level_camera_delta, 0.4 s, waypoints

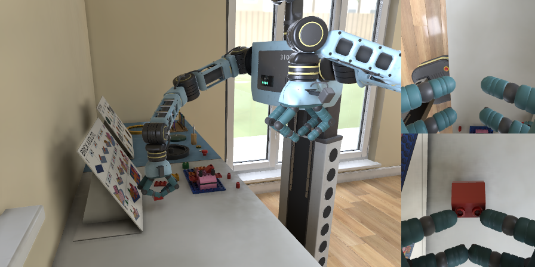R -140 467 886, 2 100 -8, 92 1 38, 20, tips 19 -17 109, 19 19 110, -19 7 104, -19 -7 104. L 208 194 616, 0 100 -1, -97 0 -25, 22, tips 19 19 109, 19 -19 109, -19 -19 109, -19 19 109. Base. Camera 511, 0 27 96, 100 1 0

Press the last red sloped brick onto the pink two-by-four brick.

R503486502500504499485t500508495i500487491m500499499r500501499 L500500500500500500501t500500500i500500500m500500500r500500500 B500500500
